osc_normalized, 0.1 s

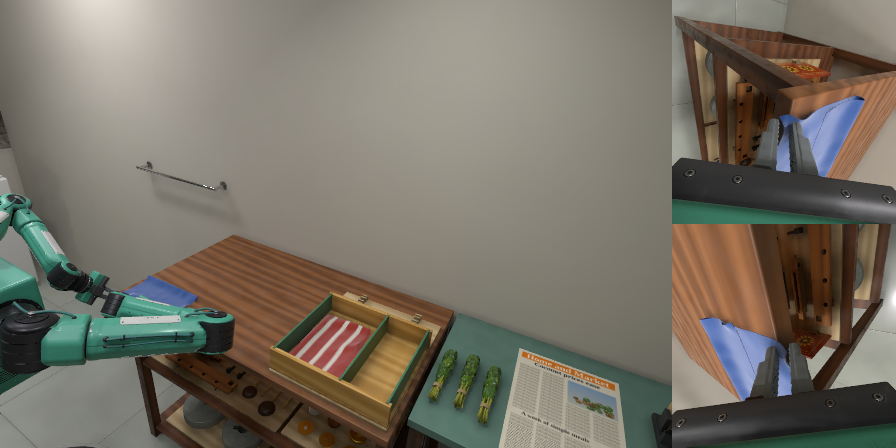R 471 -95 7, 65 14 -74, -75 0 -66, 13. L 473 146 7, 65 -14 -74, 75 0 66, 13. Base. Camera -193 -1162 912, 80 44 -41, 50 -86 5

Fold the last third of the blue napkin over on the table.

[0.010, 0.001, 0.011, 0.000, 0.000, 0.000, 0.86, 0.010, 0.000, 0.009, 0.000, 0.000, 0.000, 0.87, 0.000, 0.000, 0.000]
